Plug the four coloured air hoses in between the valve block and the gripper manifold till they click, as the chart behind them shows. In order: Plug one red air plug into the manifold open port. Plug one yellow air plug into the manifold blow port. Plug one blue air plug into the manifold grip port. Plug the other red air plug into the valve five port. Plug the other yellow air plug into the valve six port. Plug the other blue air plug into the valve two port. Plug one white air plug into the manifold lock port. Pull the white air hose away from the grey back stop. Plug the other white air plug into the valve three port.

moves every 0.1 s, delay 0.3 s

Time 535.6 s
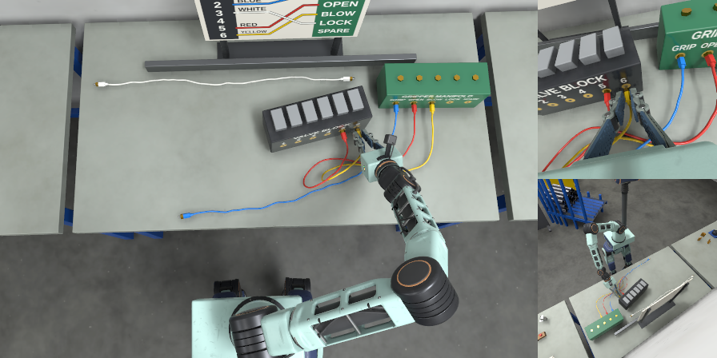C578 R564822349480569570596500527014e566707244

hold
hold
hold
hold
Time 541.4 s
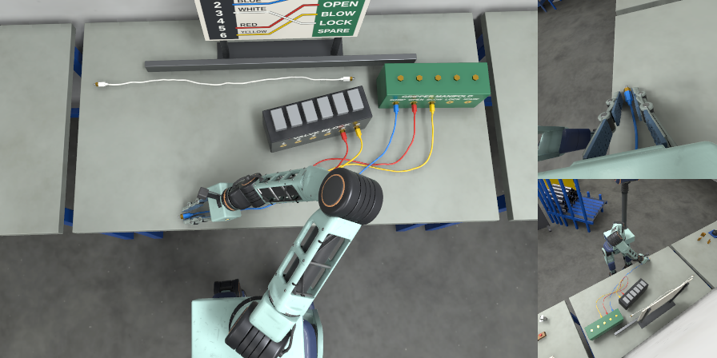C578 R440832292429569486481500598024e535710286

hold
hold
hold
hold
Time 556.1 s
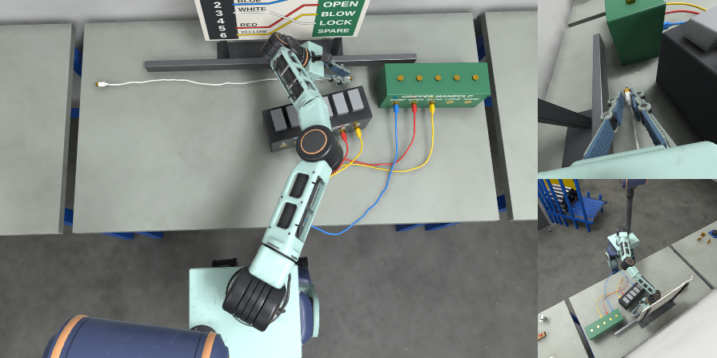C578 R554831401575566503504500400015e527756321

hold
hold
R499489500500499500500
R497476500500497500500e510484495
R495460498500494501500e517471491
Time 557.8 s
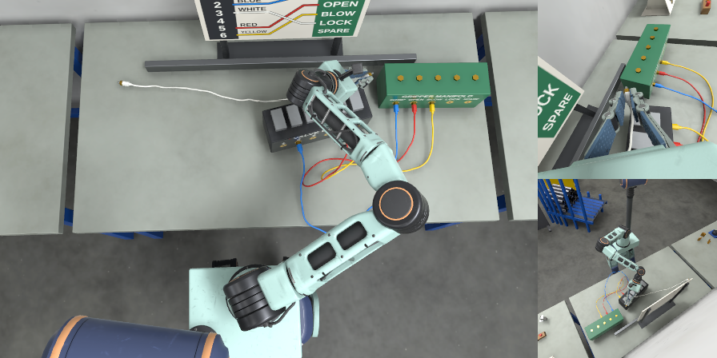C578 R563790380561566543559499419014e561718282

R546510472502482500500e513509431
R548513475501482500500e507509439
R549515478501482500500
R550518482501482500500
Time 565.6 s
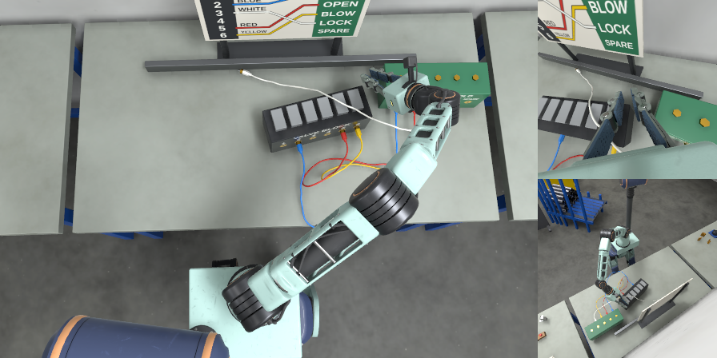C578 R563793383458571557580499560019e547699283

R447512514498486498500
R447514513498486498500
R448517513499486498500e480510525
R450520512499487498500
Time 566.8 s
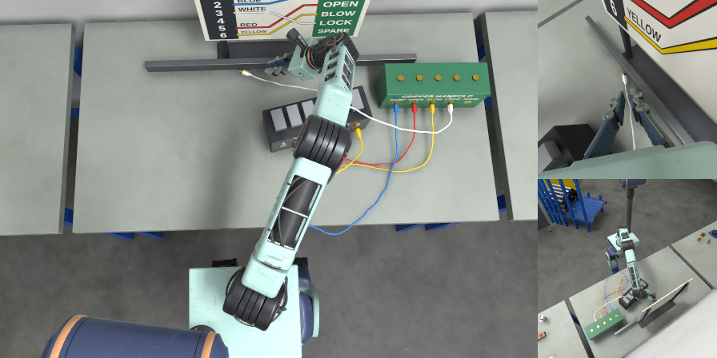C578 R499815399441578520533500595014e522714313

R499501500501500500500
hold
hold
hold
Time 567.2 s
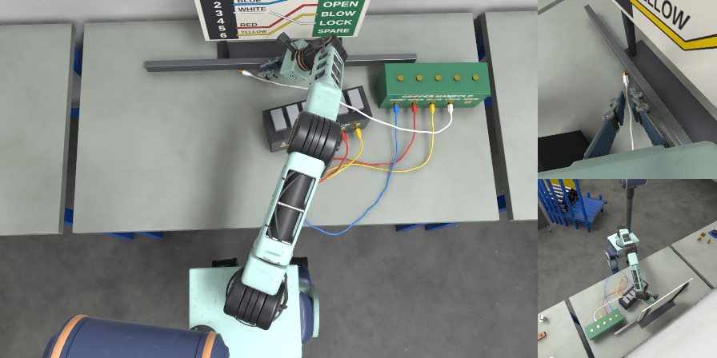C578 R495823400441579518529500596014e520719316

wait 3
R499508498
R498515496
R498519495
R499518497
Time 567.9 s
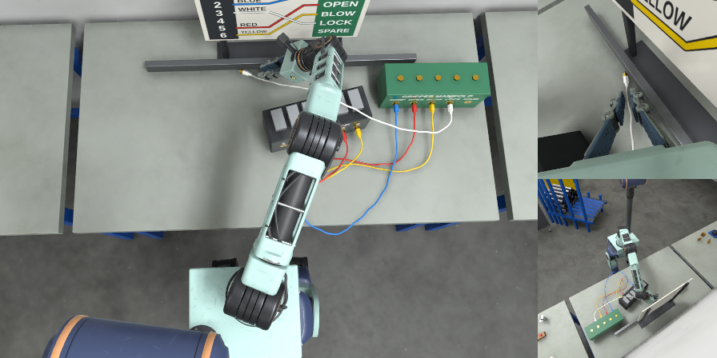C578 R495822400441579518529500596014e520718316

R500515498
R500509500
hold
hold
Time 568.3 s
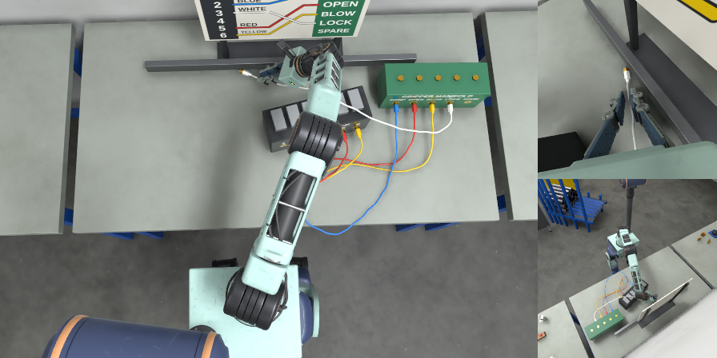C578 R494829398441578518529500596014e520722317

hold
R500501500
R500502500
R500503500
R500504500
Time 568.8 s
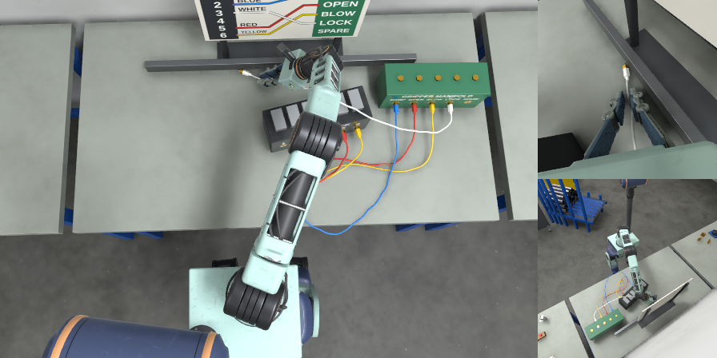C578 R494832398441579518529500596014e521723318

R500504500
R500500500
hold
hold
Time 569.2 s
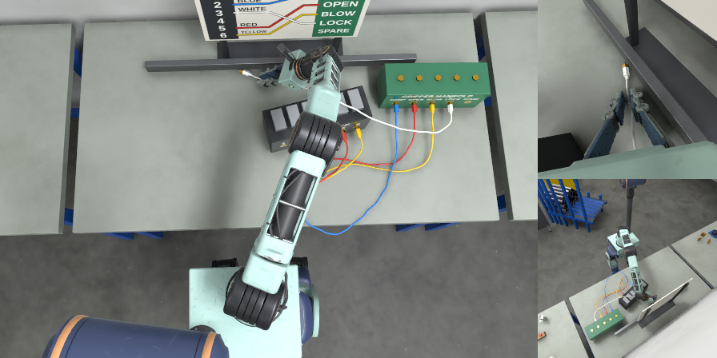C578 R494833398441578518529500596014e521724318

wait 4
R500500500500500500487
hold
hold
hold
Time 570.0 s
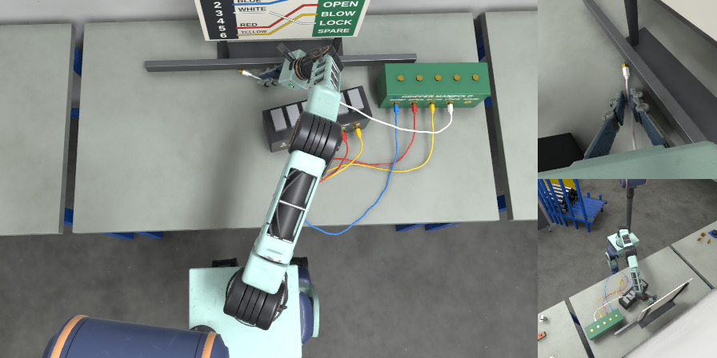C578 R494833398441579518529500596014e521724318

hold
hold
hold
hold
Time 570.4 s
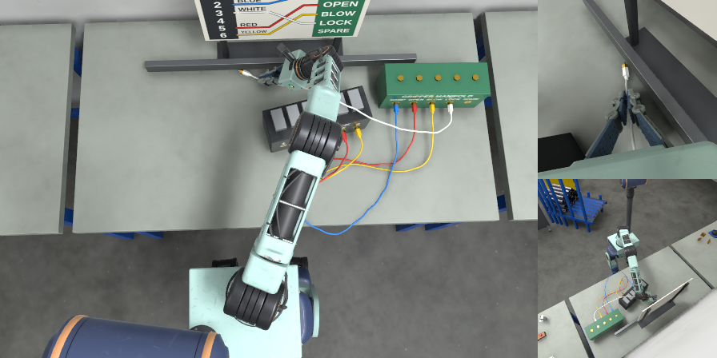C578 R494833398441579518529500596004e521724318

R499497495500497500500
R499494490500494500500
R499495488500490500500
R499499489500487500500
R499501490499485500500e490512508
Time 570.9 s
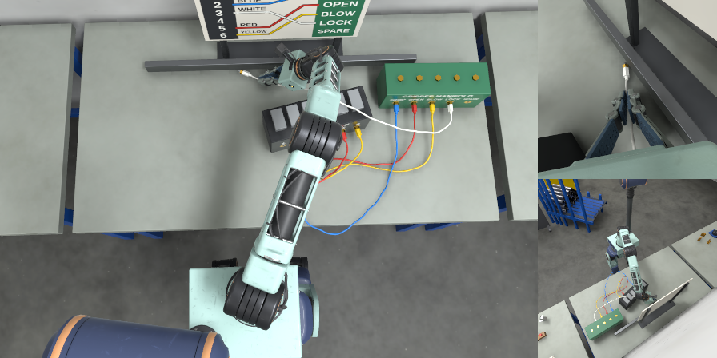C578 R494832397441579517527500596004e521723318

R499501491499485500500e486514510
R498501493500486500500e487514509
R499501495500488500500
R499500496500491500500
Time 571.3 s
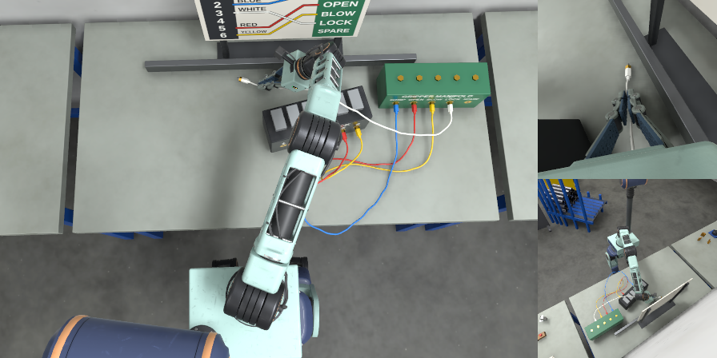C578 R494831393438579506510500599004e519725319

R500500498500494500510
R500501499500497500500
hold
hold
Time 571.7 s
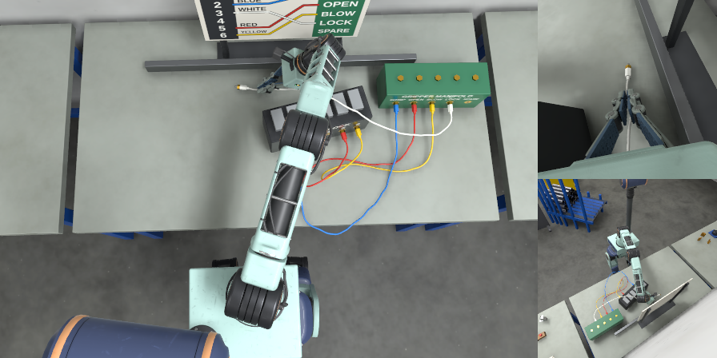C578 R493831390438579495492500600004e516730322

R500498500
R500492500
R500487500
R500490500
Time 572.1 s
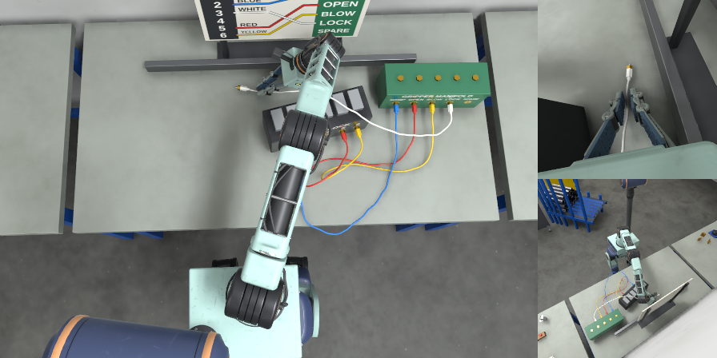C578 R493831390439579494489500599014e515731322

hold
hold
R495500501500502500503
R490499501500506501506
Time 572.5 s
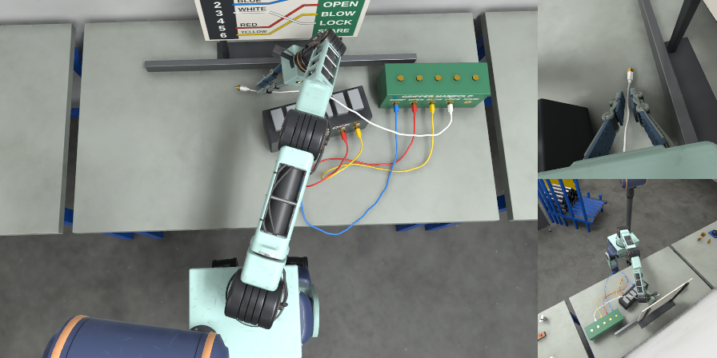C578 R493828390439579494490500599014e515728321

R485498501500509501500
R482499502500512501503
R480498503500513502500
R481500502500512502500
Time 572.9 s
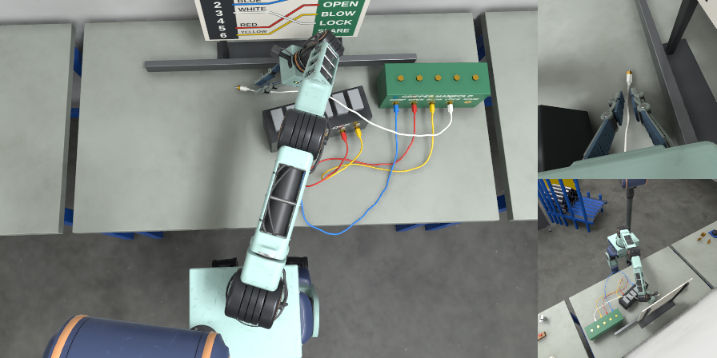C578 R491827390438578496494500600020e515726321

R486507501500508501500
R491513501500505500500
R495513501
R498509500
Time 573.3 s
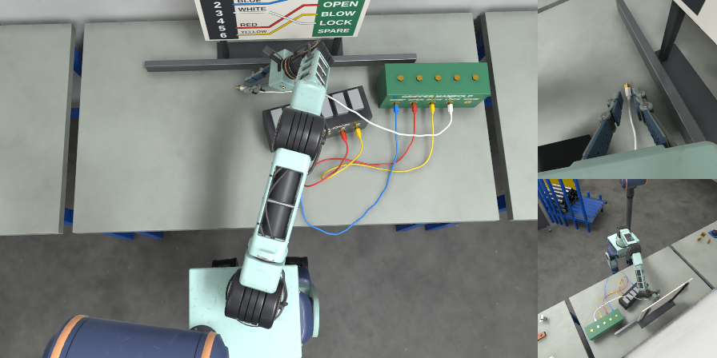C578 R483827391436577508512500599023e512719319

R500504500
hold
hold
R500500500500500500477
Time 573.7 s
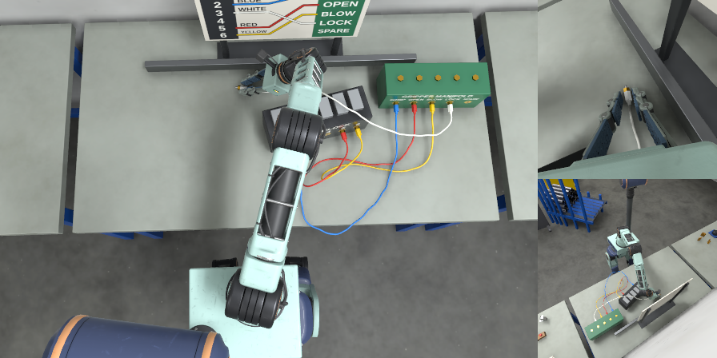C578 R480832391437577510516500599023e512720319

hold
hold
hold
hold
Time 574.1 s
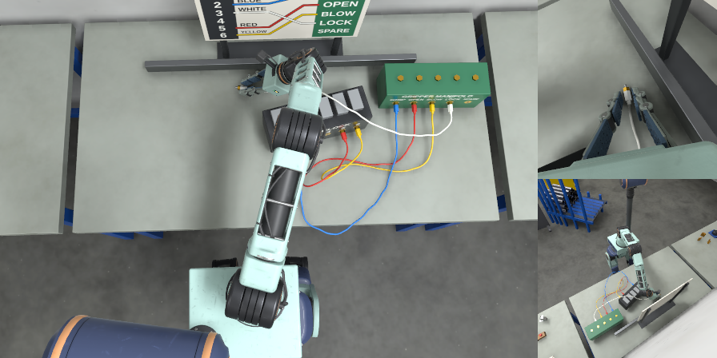C578 R480832391437577510516500599021e512720320

hold
hold
hold
R500488500
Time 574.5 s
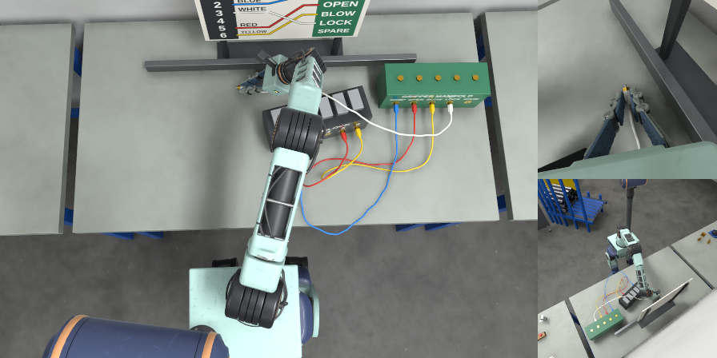C578 R480832391437577510516500599013e512721320

R501475500500501500500
R502461497499502500500
R502451493499503501500
R504447488499504501500
R506448484499505501500
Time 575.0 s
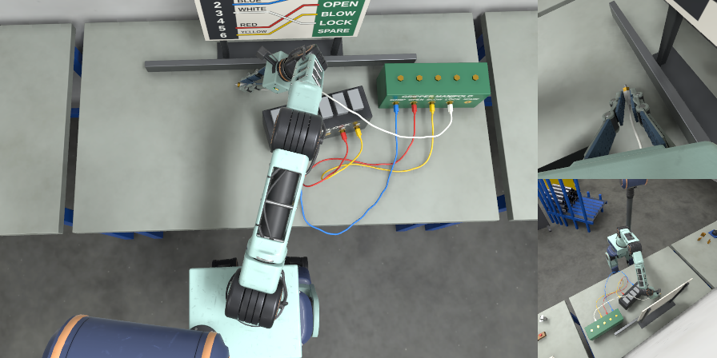C578 R480825391437577511517500599014e511717318

R508451480499506502500
R510453476499506502500
R512455472499507501500
R513457469498507501500
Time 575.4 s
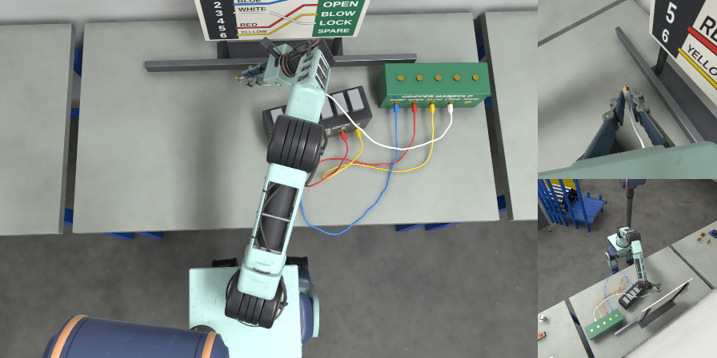C578 R482803386437576515524500597014e509700308

R514462466498507501500
R517466463498507501500
R519470459499507501500
R520474457499508500500
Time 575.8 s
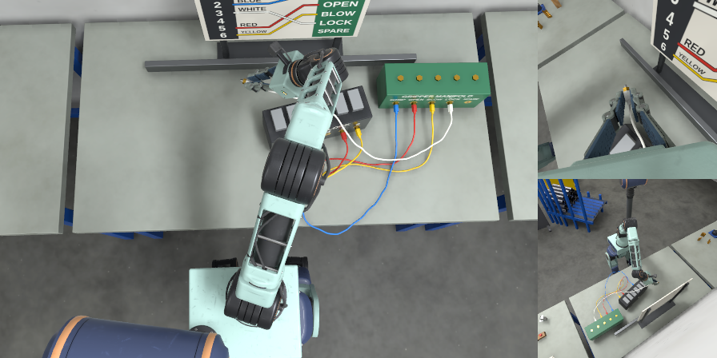C578 R488784373438576522535502594014e508683292

R522479456499509500500
R523484455499508500500
R526491453498509500500
R527496452498509499500
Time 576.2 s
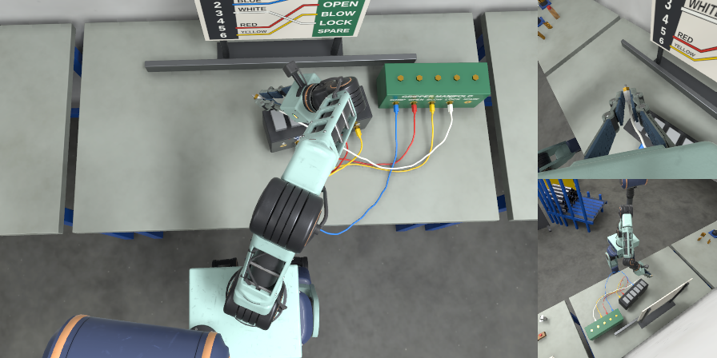C578 R496771355441575529547502588013e505671272

R528503453499510499500
R530509456499510499500
R531517459498511499500
R531523463498512499500
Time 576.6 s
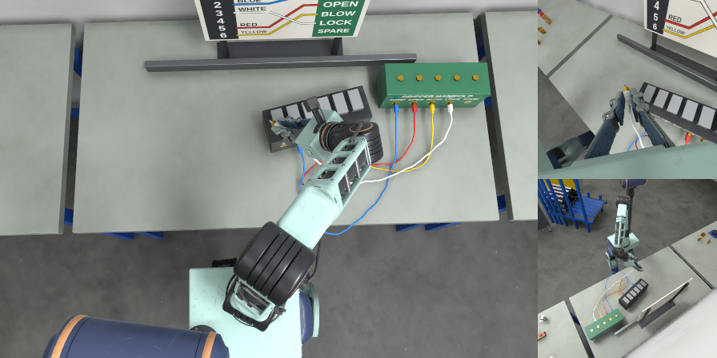C578 R507768335446576537559503580013e500665254

R532531469499513498500
R532538476499514498500
R529544489499515498500
R525547501500516498500
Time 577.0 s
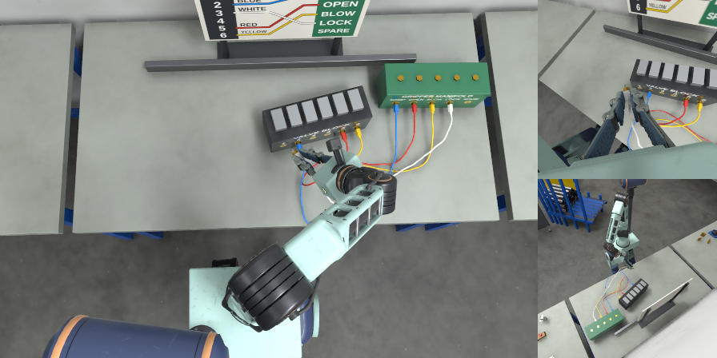C578 R520776318454576546573502568013e499664246

R520549513500515498500
R515546522500514498500
R509544530501514499500e531520535
R504540534501512499500
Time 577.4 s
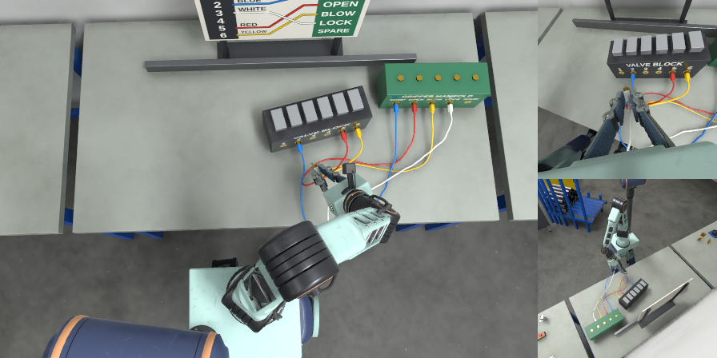C578 R531794315466577555586501551013e508667255

R500536533501510499500
R497529529501508499500
R496522522501505499500
R496514514
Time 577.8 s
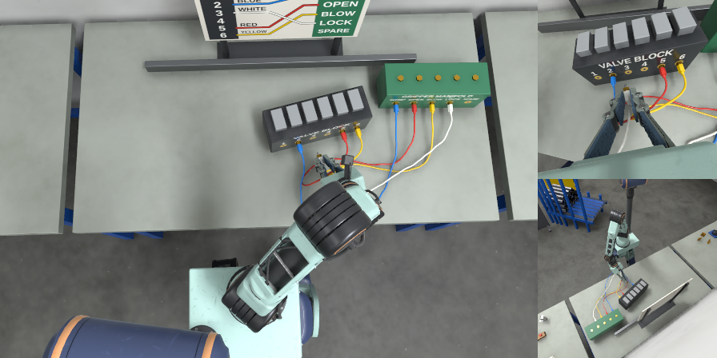C578 R534813328477577560594501534013e522676271

R497506508501501500500
hold
hold
hold
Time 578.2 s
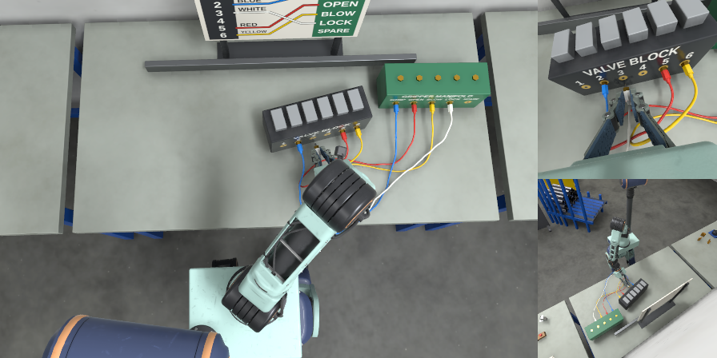C578 R533822336482576562596500528013e526683282

hold
R500500500
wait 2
R498500503
R497500505500501500500
R497500505
R498500504
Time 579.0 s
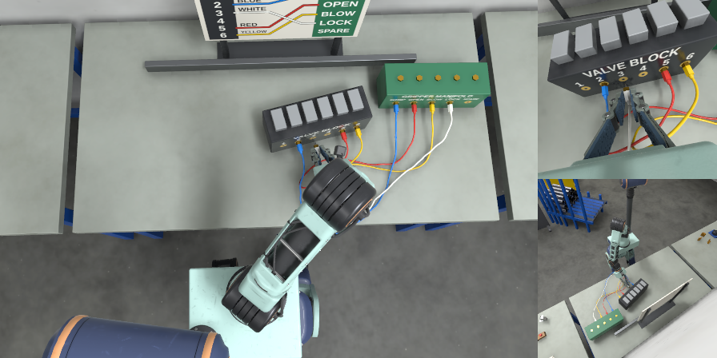C578 R533822336482576562596500528013e526683282

R498500506
R498500507
R498499508
R497498509
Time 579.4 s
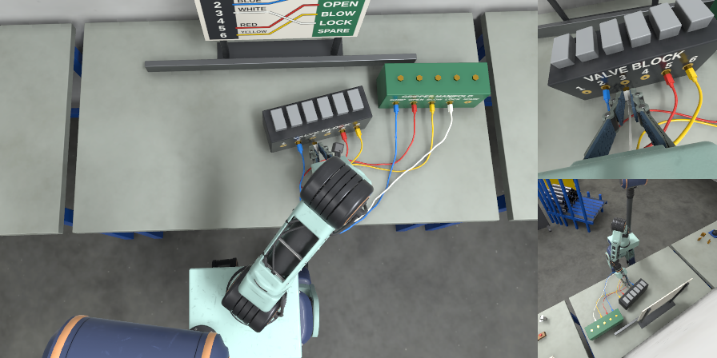C578 R532822338482576562596500527013e525683283

R496498511501500500500
R496498513
hold
hold
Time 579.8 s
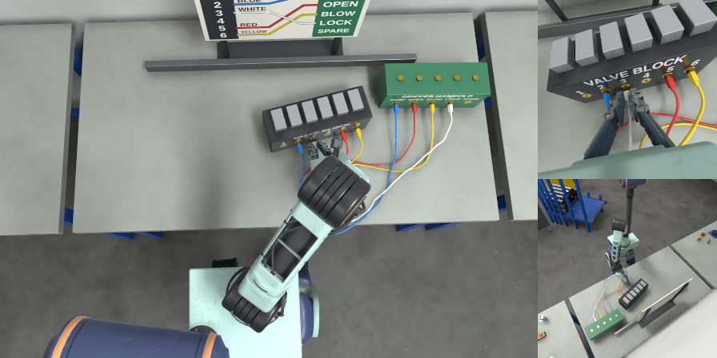C578 R531822340483577561596500527013e524683284

R498498508
hold
hold
R498499504
R499500501
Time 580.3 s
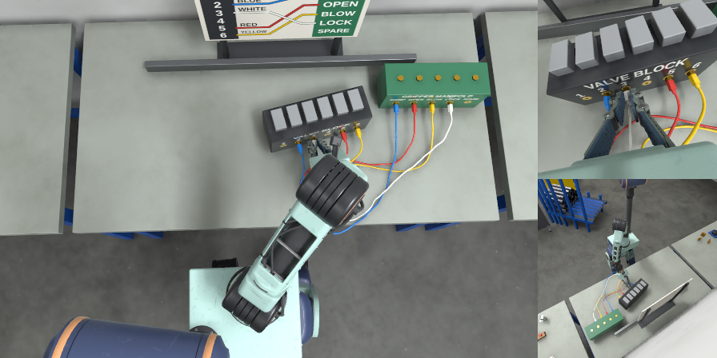C578 R531821341483577561596500526014e523683284

R500500499
R500500498
R500500498
hold
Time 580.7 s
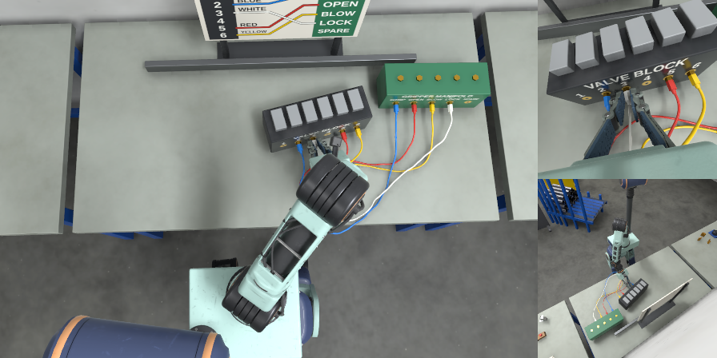C578 R531821341483577562596500527014e524683284

hold
R500500498500500500511
hold
hold
hold
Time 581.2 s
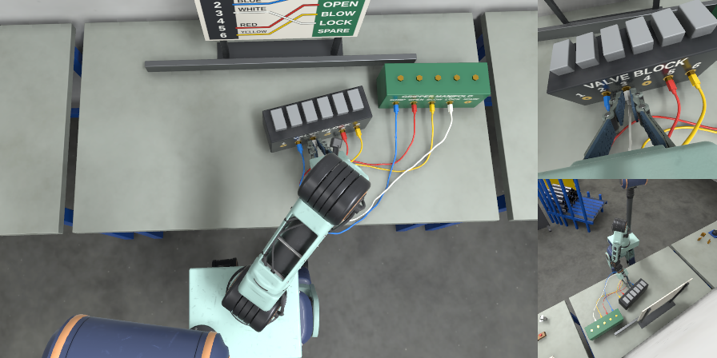C578 R531822341483576563596500527014e524684284

R501495497
R502485492
R503472488500500500508
R504459485
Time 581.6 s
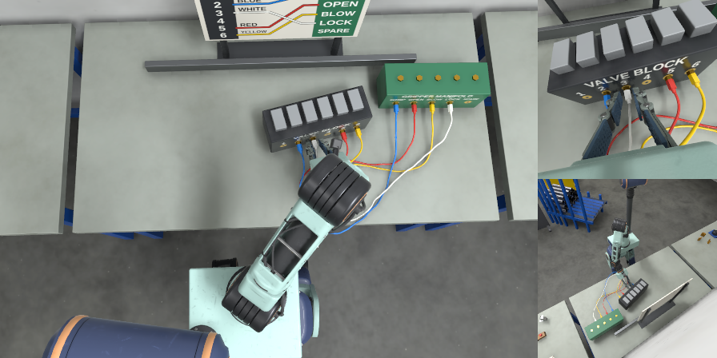C578 R531822341483576563596500527025e524684284

R504452484500500500530
R504451484
R504453486499500501540
R504455487499500501529
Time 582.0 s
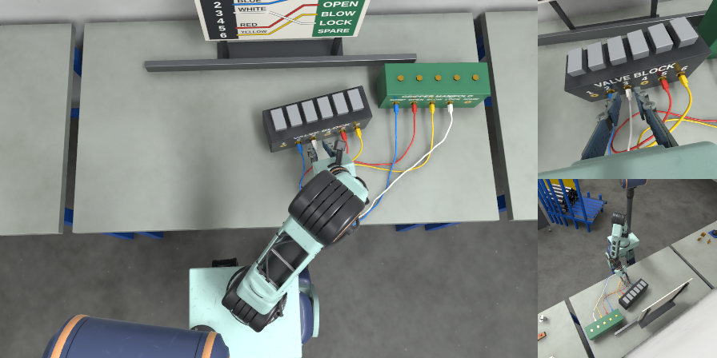C578 R532810336483576563596499527033e519675273

R503463489500499500526
R502472492
R501483495500500501500
R501493498
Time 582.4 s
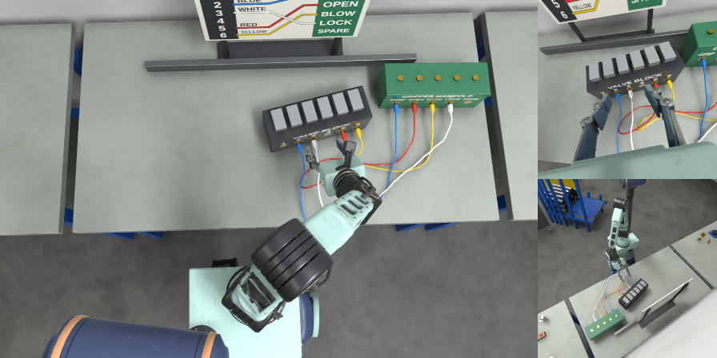C578 R534789330483576563597500526078e505666254

hold
hold
hold
hold
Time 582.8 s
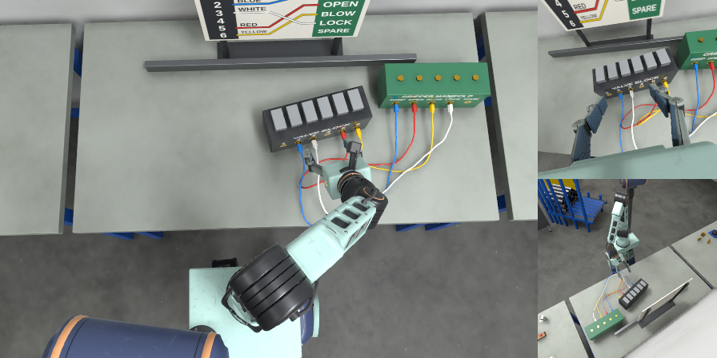C578 R534781327483576563596500526090e499664246

hold
hold
hold
hold
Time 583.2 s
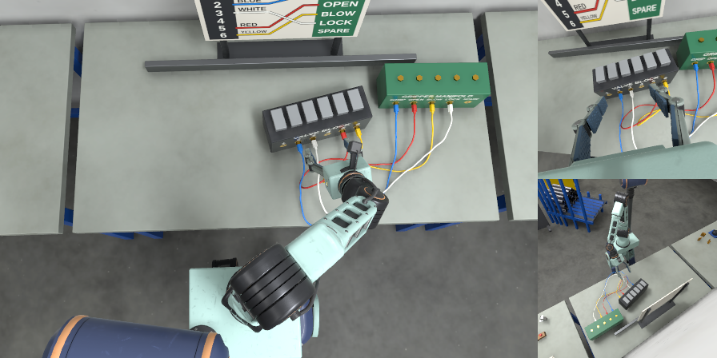C578 R534781327483576563596500526090e499664247

hold
hold
hold
hold
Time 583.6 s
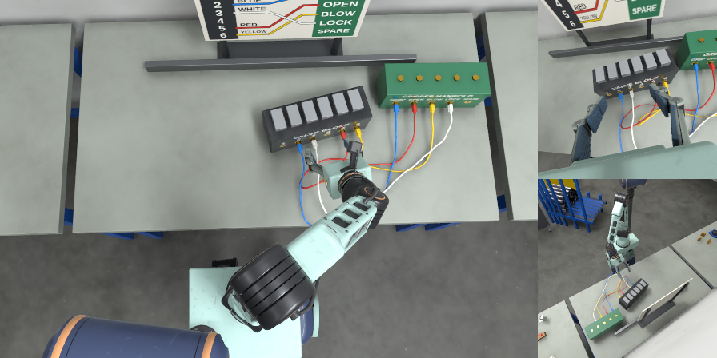C578 R534781327483576563596500526090e499664247

done
